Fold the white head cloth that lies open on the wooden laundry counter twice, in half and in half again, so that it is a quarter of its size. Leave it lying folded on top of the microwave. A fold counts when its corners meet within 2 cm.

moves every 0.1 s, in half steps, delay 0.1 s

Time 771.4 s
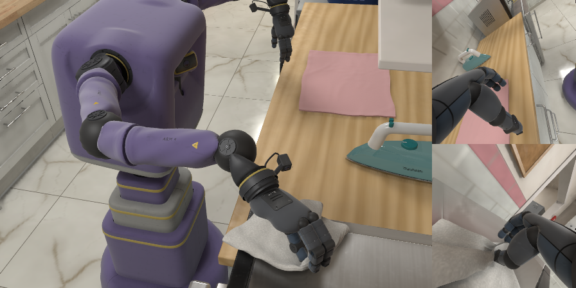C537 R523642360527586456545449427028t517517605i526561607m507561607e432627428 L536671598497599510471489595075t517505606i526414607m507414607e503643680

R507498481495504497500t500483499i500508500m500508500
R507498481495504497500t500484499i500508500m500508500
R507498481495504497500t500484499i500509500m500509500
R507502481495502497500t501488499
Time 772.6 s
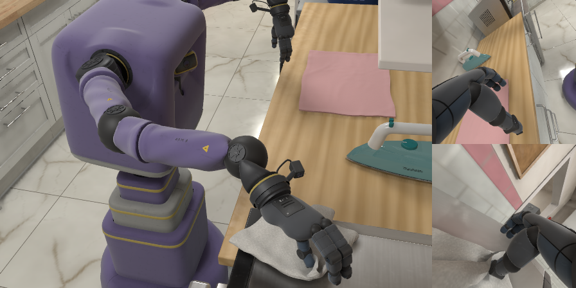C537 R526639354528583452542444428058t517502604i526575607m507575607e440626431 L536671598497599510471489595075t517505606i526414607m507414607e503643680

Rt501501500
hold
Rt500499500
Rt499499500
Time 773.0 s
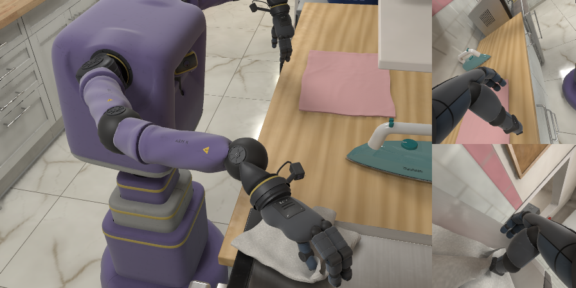C537 R526640353528583451542444428054t518506604i526575607m507575607e440627431 L536671598497599510471489595075t517505606i526414607m507414607e503643680

R497500498497502498500t499500500
R496498491495504497500
R498500485493506496500
R500500486493504496500
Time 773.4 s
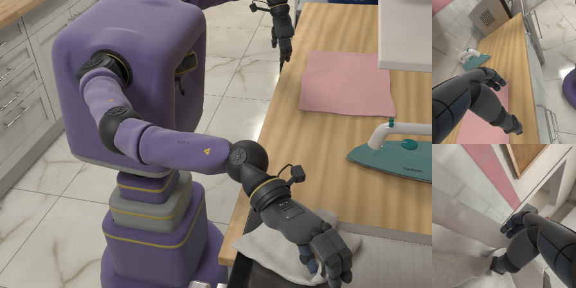C537 R526640351528581448539441429052t518507604i526575607m507575607e441627431 L536671598497599510471489595075t517505606i526414607m507414607e503643680

R501500487494504498500t499499500
R500500486494506498500
R500500486493504496500
R500502486493504496500t499498501
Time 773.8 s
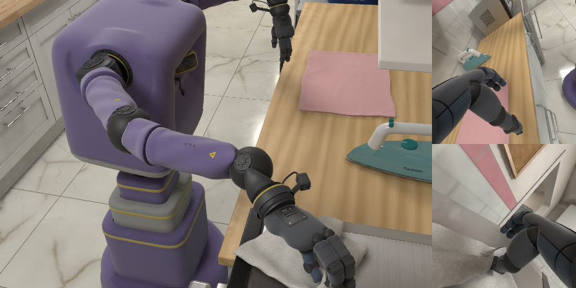C537 R527640348528578444536437431052t517508604i526575607m507575607e445628433 L536671598497599510471489595075t517505606i526414607m507414607e503643680

R500502486495506497500
R501502487495504497500
R501502484495504497500t500496500
R499502483494506498500t500495500
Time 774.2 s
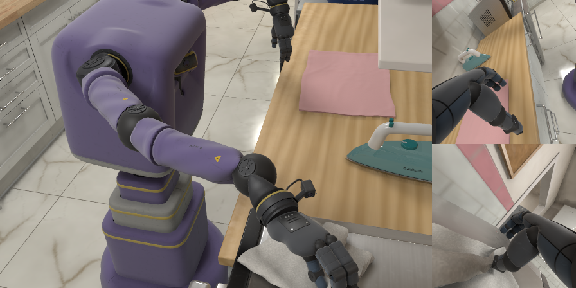C537 R527639345528575440532434432050t517510605i526575607m507575607e451629435 L536671598497599510471489595075t517505606i526414607m507414607e503643680

R499502490494504498500t500494500
R498502496t500493500
Rt500493500
Rt499492500
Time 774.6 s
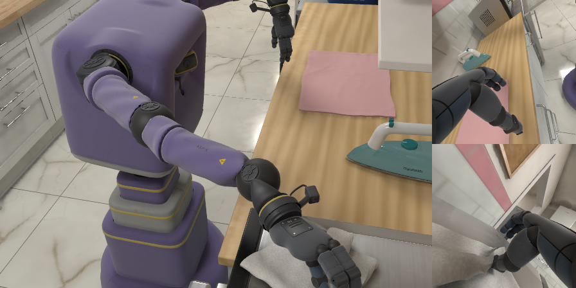C537 R528639343528573438530432433051t517509605i526575607m507575607e455630438 L536671598497599510471489595075t517505606i526414607m507414607e503643680

R496498502500500500500t499492500
R494492506t499492500
R491482511497498498500t499492500
R484472518497494498500
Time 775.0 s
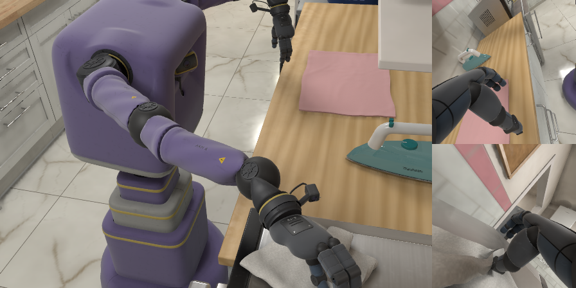C537 R527638344528573438530432434057t516503605i526575607m507575607e451629436 L536671598497599510471489595075t517505606i526414607m507414607e503643680

R476468527500490500500t500498500
R470468540503486502500t500503500
R462472552505482503500
R458476559507480504500t500504500
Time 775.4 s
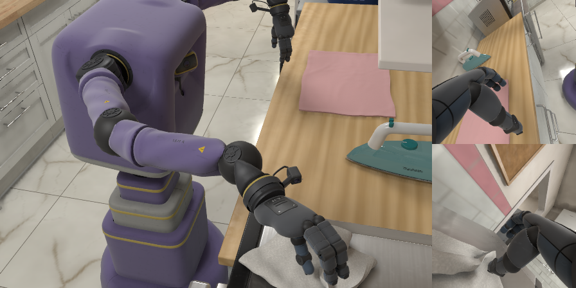C537 R522632351533574442538433436057t516503605i526575607m507575607e433627428 L536671598497599510471489595075t517505606i526414607m507414607e503643680

R457480560508478505500
R459484561508476505500
R457488560506476506500
R453492558506474506500
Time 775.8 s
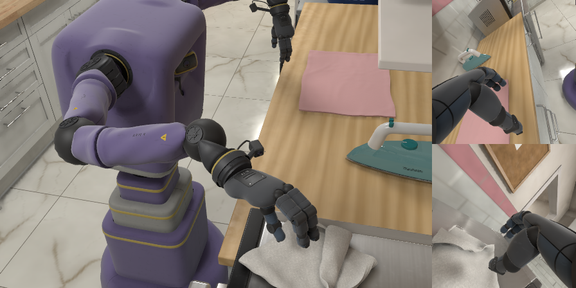C537 R513629365539579452550438440055t516505605i526575607m507575607e416629426 L536671598497599510471489595075t517505606i526414607m507414607e503643680

R453496558505472503500
R453498558505472503500
R452500557504474505500
R455498552502476504500
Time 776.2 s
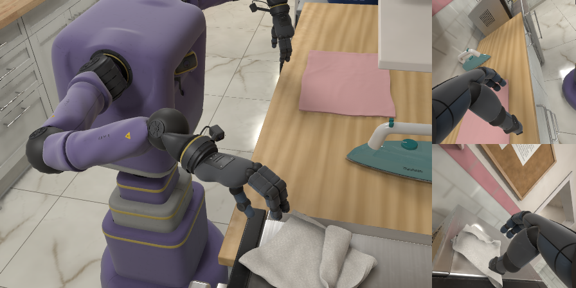C537 R504629376545581462562441448055t516505605i526575607m507575607e405633426 L536671598497599510471489595075t517505606i526414607m507414607e503643680

R463500543503478502500
R477500528502486501500
R490498512
hold
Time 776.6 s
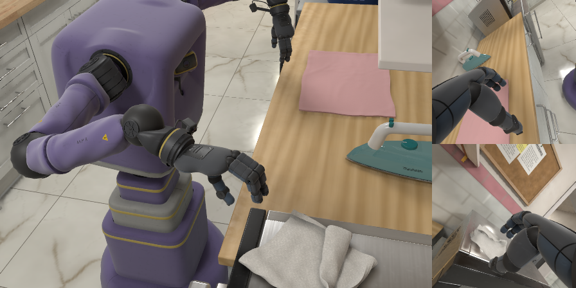C537 R498630384548582469569443456055t516505605i526575607m507575607e395637427 L536671598497599510471489595075t517505606i526414607m507414607e503643680

hold
R501496498
R518498490
R538500481498502496500
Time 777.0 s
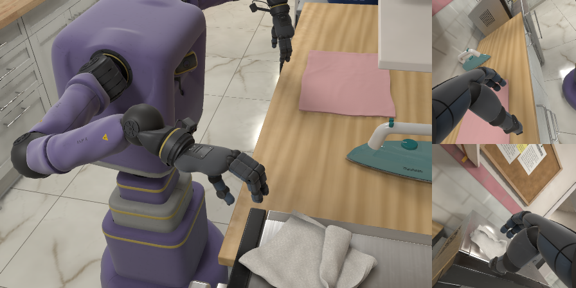C537 R500630382548582469569443455055t516505605i526575607m507575607e397636427 L536671598497599510471489595075t517505606i526414607m507414607e503643680

R547500478497502493500
R548498476497502493500
R547498475496504495500
R548500476496504495500e549478498 Le502500497
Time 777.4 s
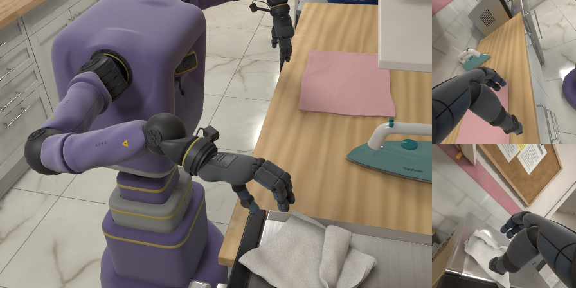C537 R509630377550580467566440455055t516505605i526575607m507575607e404634426 L536671597497599510471489595075t517505606i526414607m507414607e503643680

R547502478497504493500
R546500480495506492500
R542506482494506494500
R539506487496506495500
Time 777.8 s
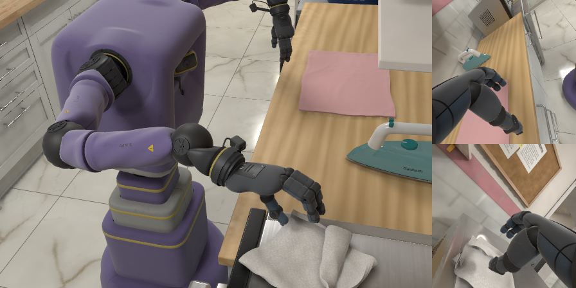C537 R521632371552576462561435455055t516505605i526575607m507575607e416630425 L536671598497599510471489595075t517505606i526414607m507414607e503643680

R533506490496506495500
R528508494496506495500
R523512493
R520518491
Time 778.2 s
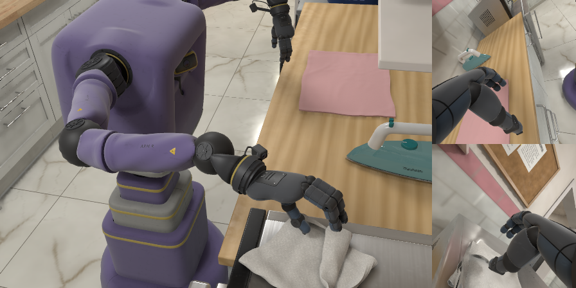C537 R528634369553574458558433454055t516505605i526575607m507575607e423630426 L536671598497599510471489595075t517505606i526414607m507414607e503643680

R516516494
R515510495
R514502497
R512498496
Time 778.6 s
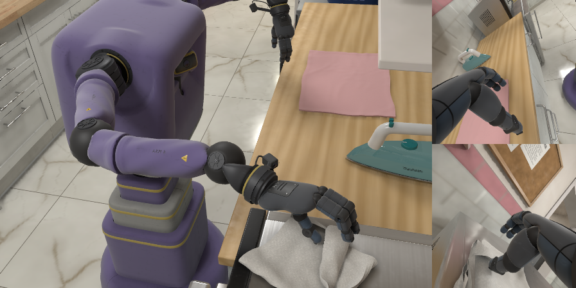C537 R532637367553574458558432454055t516505605i526575607m507575607e426630427 L536671598497599510471489595075t517505606i526414607m507414607e503643680

R512496496
R512494496e525488506
R512492496
R509488496
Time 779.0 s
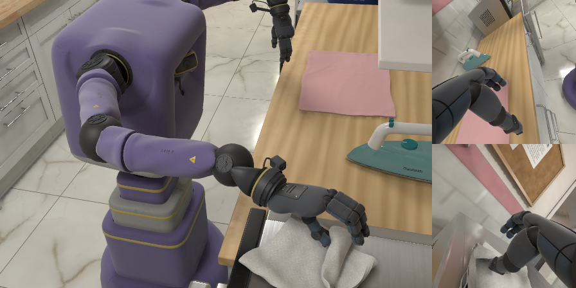C537 R535637366553574458558432454055t516505605i526575607m507575607e432628428 L536671598497599510471489595075t517505606i526414607m507414607e503644680

R504492500
R499494502
hold
hold
hold
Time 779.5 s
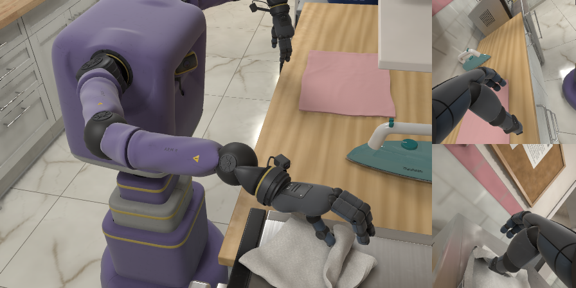C537 R536636365553574458558432454055t516505605i526575607m507575607e433627429 L536671598497599510471489595075t517505606i526414607m507414607e503644680

R503492502499502497500
R507488500498502496500
R510486499496504495500
R512486496496506495500
